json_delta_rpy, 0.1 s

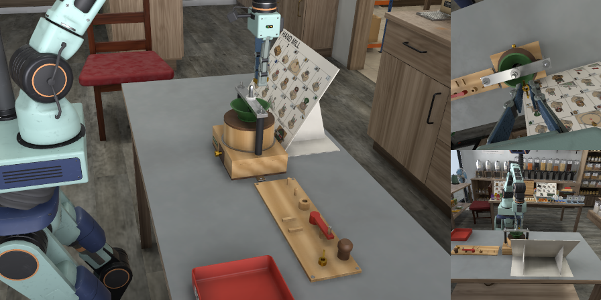R 580 140 1042, 1 0 -100, 2 100 0, 17. Base. Camera 141 -1052 1521, 24 84 -49, 96 -27 2

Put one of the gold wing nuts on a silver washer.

{"arm": {"position": {"x": -8.1, "y": 16.9, "z": 2.8}, "rotation": {"roll": 0.0, "pitch": 0.2, "yaw": 0.4}, "grip": 0.00}}
